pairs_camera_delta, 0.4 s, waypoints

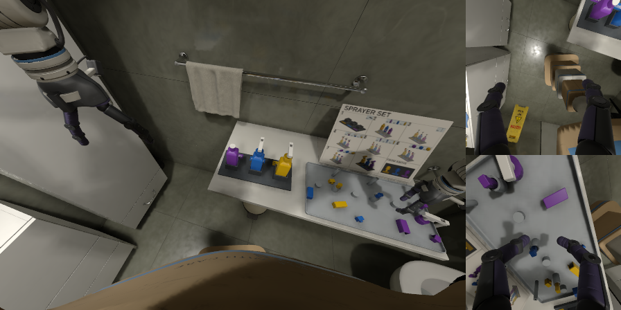R 654 189 599, 0 61 79, -71 56 -43, 45, tips 0 -31 146, 0 31 146. L -268 -35 354, 0 61 79, 100 -3 2, 126, tips 0 75 146, 0 -74 147. Base. Camera 686, 0 -61 -79

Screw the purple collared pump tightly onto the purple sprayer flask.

R: position x=+3 y=+2 z=+0 rotation rx=+0.4 ry=+0.1 rz=+0.5 grip=+1 index index_x=+0 index_y=+0 index_z=+0 | L: position x=+4 y=+1 z=-2 rotation rx=+0.1 ry=-0.1 rz=+0.1 | base forward=-21 left=-61 turn_left=+0.2
